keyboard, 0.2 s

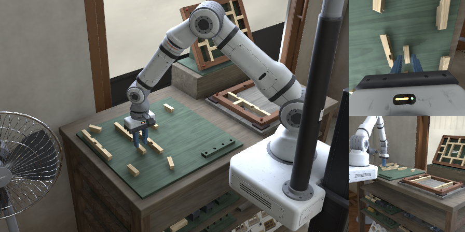R -117 937 1257, 0 100 0, -81 0 -59, 26. Camera 996, 1 54 84, 100 -1 0

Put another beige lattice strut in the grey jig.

> f8
